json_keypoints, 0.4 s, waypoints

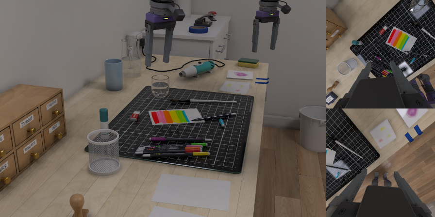R 534 55 208, 0 0 -100, 0 -100 0, 80. L 431 570 250, 10 3 -99, 18 -98 -1, 56. Camera -539 1100 551, 80 -46 -38, -49 -87 1
{"right": {"points": [533.5, 55.2, 328.4, 533.5, 105.3, 208.4, 533.6, 5.3, 208.4]}, "left": {"points": [418.3, 565.8, 369.3, 437.5, 532.3, 249.5, 424.1, 607.1, 250.5]}}

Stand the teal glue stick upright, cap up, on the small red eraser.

{"right": {"points": [533.7, 55.3, 328.3, 533.7, 105.3, 208.3, 533.8, 5.3, 208.3]}, "left": {"points": [454.4, 685.8, 275.4, 494.0, 662.1, 158.3, 466.5, 732.9, 159.2]}}
